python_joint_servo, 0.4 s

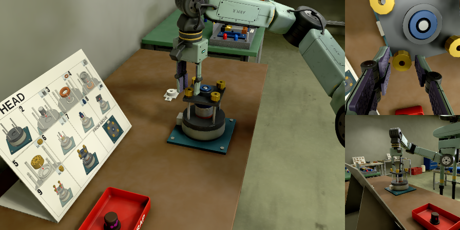R joints 66 107 -72 100 -69 104 -35, 683 -106 185, 0 0 -100, -96 28 0, 36. Torso joints 617. Base. Camera 451 714 643, 28 -79 -55, -95 -32 -1
arm.servo_j([1.157, 1.870, -1.256, 1.746, -1.208, 1.815, -0.608])
arm.gripper.move(0.036)
torso.move(0.617)
base.move(0.000, 0.000, 0.000)

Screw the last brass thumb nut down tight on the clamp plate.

arm.servo_j([1.152, 1.858, -1.248, 1.748, -1.219, 1.825, -1.499])
